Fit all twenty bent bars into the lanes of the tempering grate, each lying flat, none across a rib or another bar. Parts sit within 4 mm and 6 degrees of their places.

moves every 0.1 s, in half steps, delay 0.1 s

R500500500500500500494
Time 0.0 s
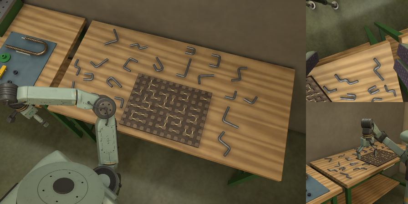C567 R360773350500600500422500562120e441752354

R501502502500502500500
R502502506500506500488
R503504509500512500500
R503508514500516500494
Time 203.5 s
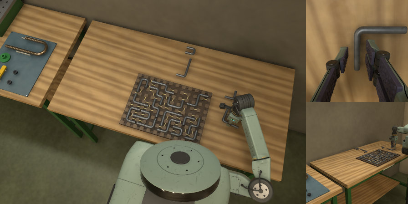C567 R593819360500600500546500589030e604777272

R501524497
R502522499
R500518500
R500514500
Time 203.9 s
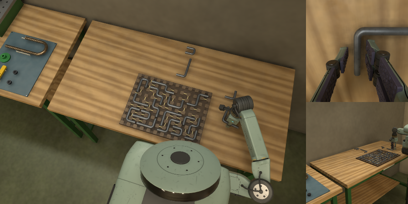C567 R594824360500600500546500589030e605779272

hold
R500502500
R500500500500500500470
hold
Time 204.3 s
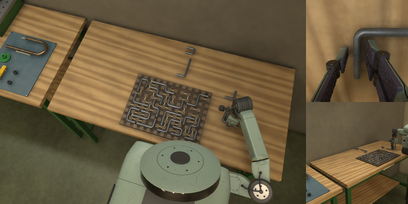C567 R594826360500600500546500589030e605780272

R500500500
hold
hold
hold
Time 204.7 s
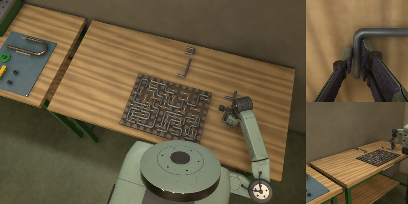C567 R594826360500600500546500589014e605780272

hold
hold
hold
hold
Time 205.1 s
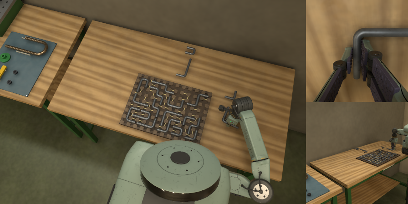C567 R594826360500600500546500589013e605780272

R500494500
R500488500
R500476500
R500466500
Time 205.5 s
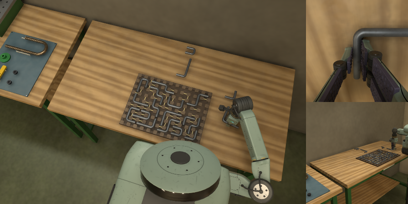C567 R594825360500600500546500589013e605779272

R497460503500498500500
R495462504500492500500
R491470505500486500500
R488478508500482500500
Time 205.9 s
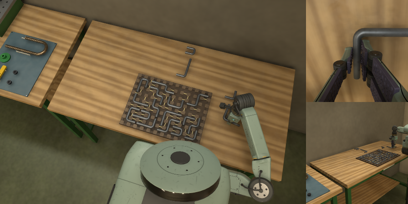C567 R593817360500600500544500590013e604776273

R483484512500474500500e503494516
R479490513500468500500
R475494515500464500500e504494518
R475498515500464500500e496476512
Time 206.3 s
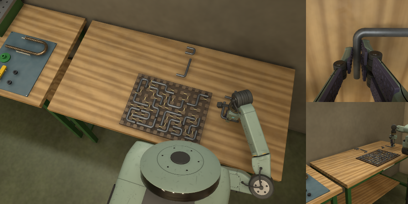C567 R590814363500600500526500596013e605775277

R475500515501464502500
R473500515501464502500e504498520
R475498515502464499500
R475498513502462499500
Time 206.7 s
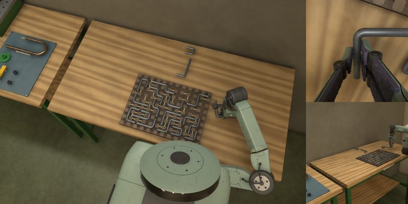C567 R584814366500600500499500600013e605772281

R475500513500462500500
R476500517501464502500
R474498517501464502500
R475498515500464500500e499486523
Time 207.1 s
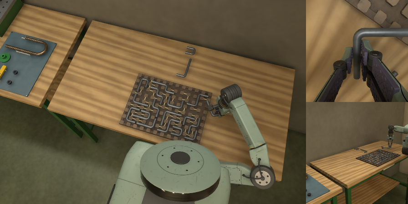C567 R578814370500600500468500595013e608775288

R475498515500462500500e493470517
R473498515500462500500
R476498517500464500500
R476498517501464502500
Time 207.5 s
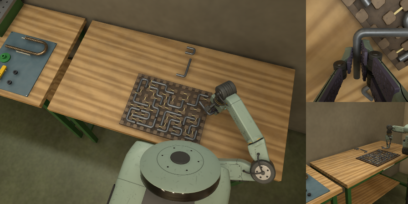C567 R572813373500600500442500582013e608772293

R475500515501464502500
R473500515500464500500
R474500517500464500500e503504533
R476500517500464500500
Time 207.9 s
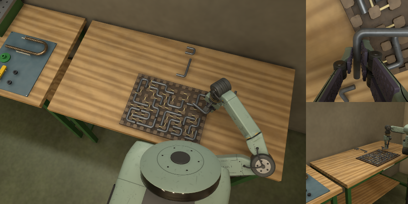C567 R567813376500600500422500563013e609774300

R477502514500464500500
R477502514500466500500e496492520
R480506511501472502500e492476507
R484510510501478502500
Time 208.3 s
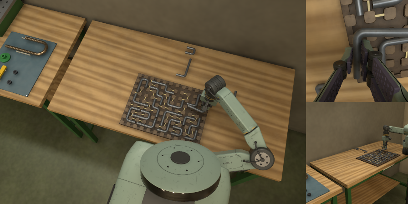C567 R562814379500600500410501543013e609774305

R489516506500484500500
R493520504500490500500
R496512501
hold
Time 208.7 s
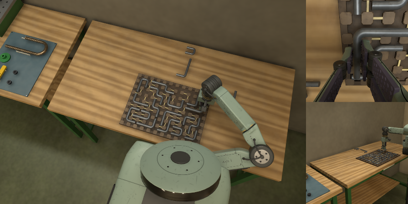C567 R560818381500600500405500531013e609774307

hold
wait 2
R500500500500498500500
R500502500
R501506502
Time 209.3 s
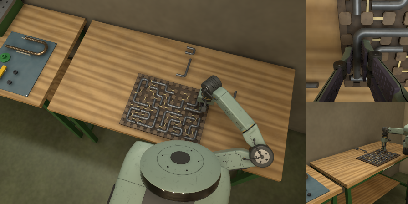C567 R560818381500600500405500530013e609774307

R501508502
R500508500
R500506500
R502506499
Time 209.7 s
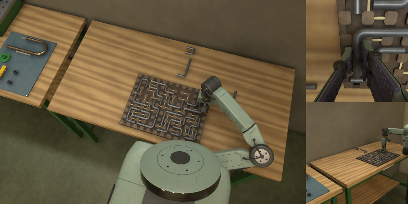C567 R560820381500600500405500530013e609775307

R500508500
R500508500
R500508500
R500508500
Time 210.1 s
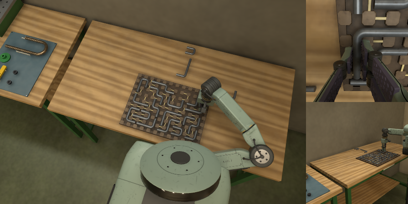C567 R560822381500600500405500530013e609776307

R500506500
R500504500
hold
hold
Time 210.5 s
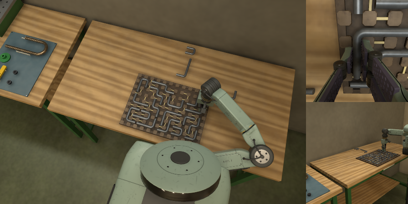C567 R560823381500600500405500530013e610777307

hold
R500498500500498500515
R500498500500498500508
R500500500500500500500
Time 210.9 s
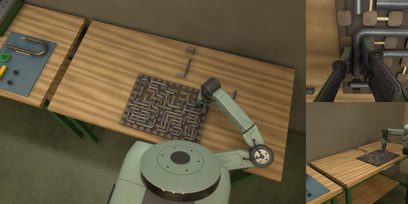C567 R560823381500600500404500529019e610777307

hold
hold
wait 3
R500494500
R500486500
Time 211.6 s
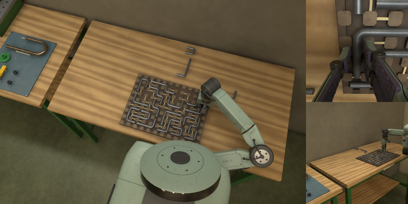C567 R560823381500600500404500530021e610777307

R500476500
R501470502500500500504e493480498
R508470504
R517474507500500500503
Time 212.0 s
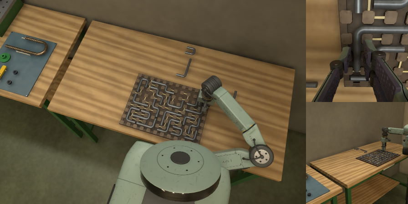C567 R560818381500600500404500529023e609775307

R530480513
R542486519
R557492525500502500500
R568494532500502500503
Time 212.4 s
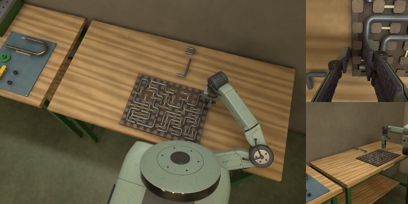C567 R568814384500600500404500530025e608774307

R573496536
R576498538499500498506
R580500538
R583502540501502497500
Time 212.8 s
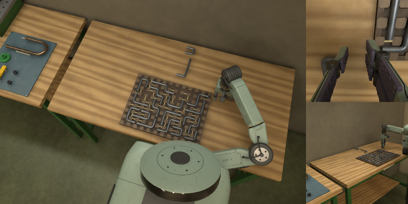C567 R584813392500600499405500530030e609776309

R579504539
R571506535
R562510528
R550514523
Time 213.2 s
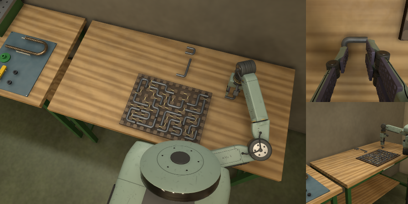C567 R600814400500600499405500531030e609778314

R535520518
R523522511
R510514505
R503504501
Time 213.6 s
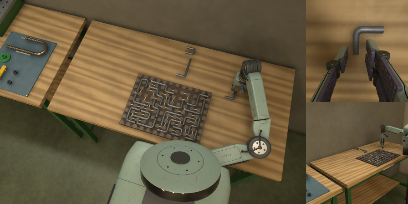C567 R607818403500600500405500531030e609780316

hold
R500500500
R500502500
R500508500500502500500
R502516499
R502522499
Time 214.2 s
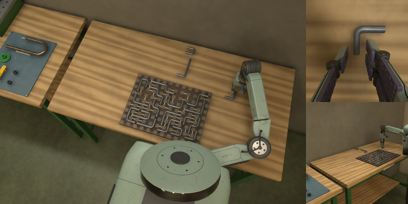C567 R607819403501600500405501532030e609781316

R500526500
R500524500
R502520499
R500514500
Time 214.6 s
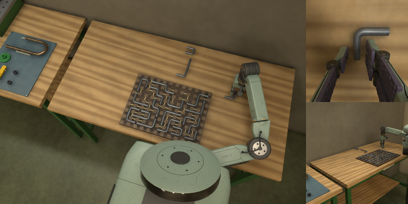C567 R608824403501600500405501532030e610783315

R500508500
hold
R500502500
R500500500500500500470
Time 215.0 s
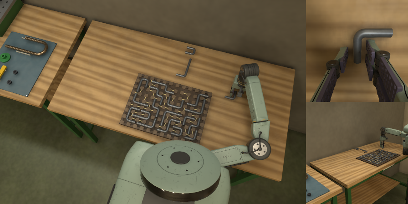C567 R608826403501600500405501532030e610784315

hold
hold
hold
hold
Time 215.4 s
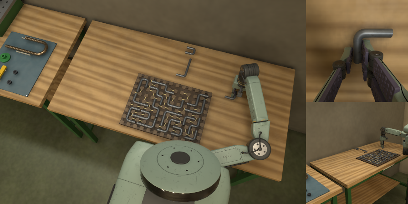C567 R608826403501600500405501532014e610784315

hold
hold
hold
hold
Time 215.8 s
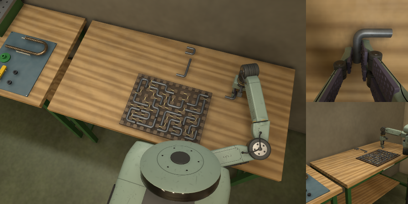C567 R608826403501600500405501532013e610784315

hold
R500494500
R498488501
R498476501
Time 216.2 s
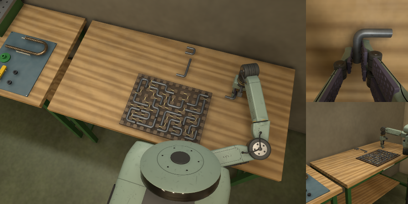C567 R608825403501600500405501532013e610784315

R498466501
R496460499500504500500
R492460501500508500500
R487470498500514500500
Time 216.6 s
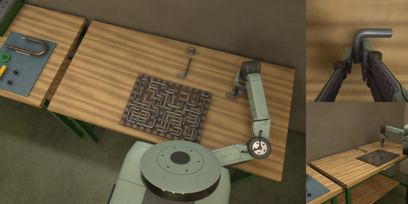C567 R607817403501600500406501535013e609780316

R480478498500520500500
R473484496500528500500
R469490496499532503500
R467494496499534503500e496482495
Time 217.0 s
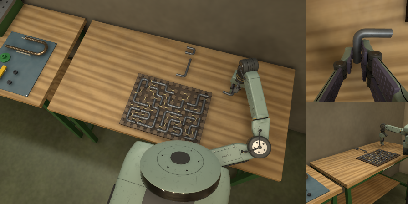C567 R601814403500600500415500553013e608777316

R465496497500536500500
R465498497500540500500
R465500497501540502500
R465500497501538502500
